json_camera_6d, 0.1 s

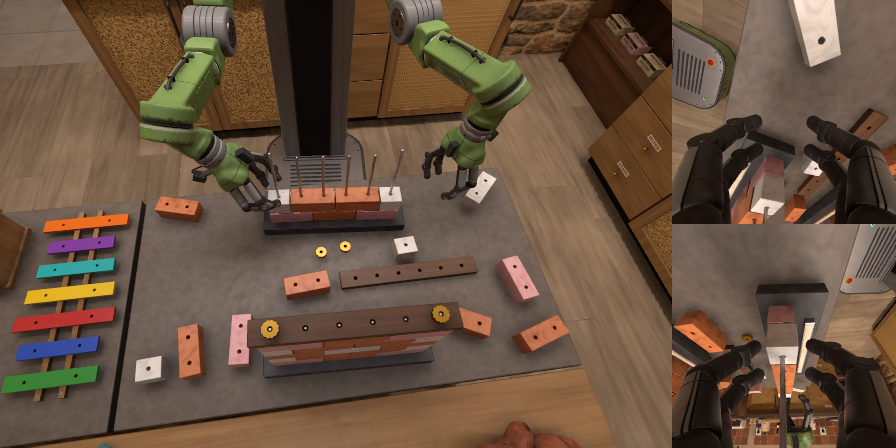R -145 -70 775, 52 38 76, -5 -88 48, 48, tips 18 -32 146, 18 32 147, -18 32 146, -18 -32 146. L 250 -99 836, -17 56 81, 49 76 -42, 49, tips 19 32 147, 18 -32 146, -18 -32 146, -18 33 147. Base. Camera 782, 2 -48 -88
{"right": {"position": [-0.145, -0.070, 0.775], "rotation": [-0.852, 0.289, 0.437, -0.053, -0.877, 0.477], "gripper": 0.048, "thumb": [0.018, -0.032, 0.146], "index": [0.018, 0.032, 0.147], "middle": [-0.018, 0.032, 0.146], "ring": [-0.018, -0.032, 0.146]}, "left": {"position": [0.250, -0.099, 0.836], "rotation": [0.855, -0.322, 0.407, 0.489, 0.762, -0.424], "gripper": 0.049, "thumb": [0.019, 0.032, 0.147], "index": [0.018, -0.032, 0.146], "middle": [-0.018, -0.032, 0.146], "ring": [-0.018, 0.033, 0.147]}, "base": [0.000, 0.000, 0.000]}

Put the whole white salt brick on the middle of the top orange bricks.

{"right": {"position": [-0.145, -0.069, 0.775], "rotation": [-0.852, 0.289, 0.437, -0.053, -0.877, 0.478], "gripper": 0.049, "thumb": [0.018, -0.032, 0.146], "index": [0.018, 0.033, 0.147], "middle": [-0.018, 0.033, 0.146], "ring": [-0.018, -0.032, 0.146]}, "left": {"position": [0.276, -0.105, 0.849], "rotation": [0.806, -0.450, 0.383, 0.588, 0.677, -0.443], "gripper": 0.049, "thumb": [0.019, 0.032, 0.147], "index": [0.018, -0.033, 0.146], "middle": [-0.018, -0.032, 0.146], "ring": [-0.018, 0.033, 0.147]}, "base": [0.000, 0.000, 0.000]}
